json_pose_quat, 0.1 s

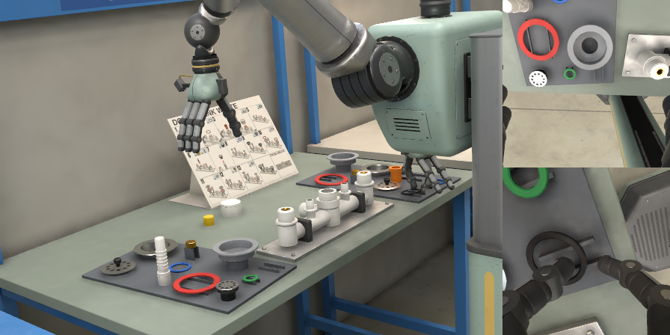R 306 -339 40, 0 0 -100, -96 27 0, 19, tips 0 -19 145, 23 103 129, 0 17 147, -23 103 129. L 423 328 316, 0 0 -100, 0 -100 0, 126, tips 0 76 145, 23 -74 147, 0 -74 147, -23 -74 147. Base. Camera -712 1384 641, 67 -69 -25, -73 -68 -9
{"right": {"position": [0.306, -0.339, 0.040], "rotation": [0.001, 0.603, -0.798, 0.002], "gripper": 0.019, "thumb": [0.000, -0.019, 0.145], "index": [0.023, 0.103, 0.129], "middle": [0.000, 0.017, 0.147], "ring": [-0.023, 0.103, 0.129]}, "left": {"position": [0.423, 0.328, 0.316], "rotation": [0.000, 1.000, 0.000, -0.001], "gripper": 0.126, "thumb": [0.000, 0.076, 0.145], "index": [0.023, -0.074, 0.147], "middle": [0.000, -0.074, 0.147], "ring": [-0.023, -0.074, 0.147]}, "base": [0.000, 0.000, 0.000]}

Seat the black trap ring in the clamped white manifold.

{"right": {"position": [0.306, -0.339, 0.033], "rotation": [-0.001, 0.603, -0.797, 0.002], "thumb": [0.000, -0.019, 0.146], "middle": [0.000, 0.018, 0.146]}, "left": {"rotation": [0.000, 1.000, 0.000, 0.000]}}
